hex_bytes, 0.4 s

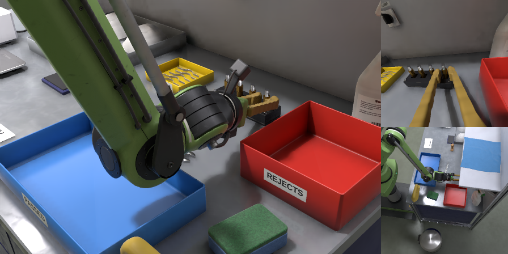R 117 436 788, 51 35 79, 84 0 -55, 19. Camera 482, -3 52 85, 100 6 0

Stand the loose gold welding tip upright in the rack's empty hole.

91B7F97A0800800800CE9
